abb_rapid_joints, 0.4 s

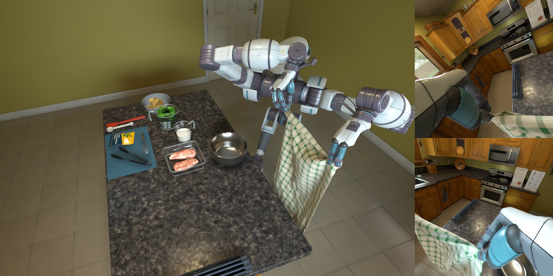R joints 160 20 -79 111 92 -107 134, 558 101 449, 23 31 -92, 79 -61 -1, 0, tips 22 48 153, 31 64 155, 6 60 153. L joints 143 56 -75 86 86 -77 17, 822 348 444, 20 -5 -98, -95 25 -21, 0, tips 21 -48 154, 31 -63 155, 5 -60 154. Torso joints 383. Camera 1636 254 1156, -67 -36 -65, -45 89 -3
T_ROB_R: MoveAbsJ [160.1,20.5,-78.8,111.2,91.9,-107.5,133.6], vmax, fine, tool0;
T_ROB_R: g_MoveTo 0.0;
T_ROB_R: Set_thumb [21.6,47.6,153.0];
T_ROB_R: Set_index [30.7,64.4,155.2];
T_ROB_R: Set_middle [5.8,60.3,153.4];
T_ROB_L: MoveAbsJ [142.7,56.1,-75.1,86.0,85.7,-76.6,17.2], vmax, fine, tool0;
T_ROB_L: g_MoveTo 0.0;
T_ROB_L: Set_thumb [20.9,-47.5,153.5];
T_ROB_L: Set_index [31.0,-63.3,155.2];
T_ROB_L: Set_middle [4.9,-60.0,154.1];
Set_torso [383.3];

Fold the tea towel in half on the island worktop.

T_ROB_R: MoveAbsJ [155.6,18.5,-84.8,115.5,91.8,-108.9,138.7], vmax, fine, tool0;
T_ROB_R: Set_thumb [25.9,83.7,135.7];
T_ROB_R: Set_index [28.7,37.7,142.2];
T_ROB_R: Set_middle [6.9,49.8,147.4];
T_ROB_L: MoveAbsJ [135.9,58.7,-78.0,92.3,82.5,-69.6,21.0], vmax, fine, tool0;
T_ROB_L: Set_thumb [25.9,-86.4,134.8];
T_ROB_L: Set_index [27.6,-35.4,141.4];
T_ROB_L: Set_middle [6.7,-49.6,147.7];
